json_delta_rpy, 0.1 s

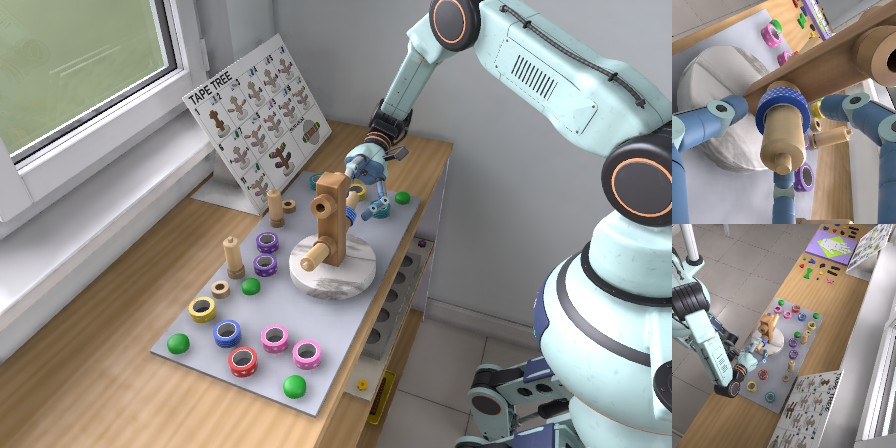R 441 -63 110, -1 96 -28, 90 13 42, 62, tips 0 -39 146, 34 20 147, -34 19 146. Base. Camera 147 674 708, 31 -71 -63, -92 -40 -1

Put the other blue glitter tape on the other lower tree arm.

{"arm": {"position": {"x": 0.8, "y": -15.0, "z": 5.3}, "rotation": {"roll": -0.7, "pitch": -0.3, "yaw": 0.2}}}
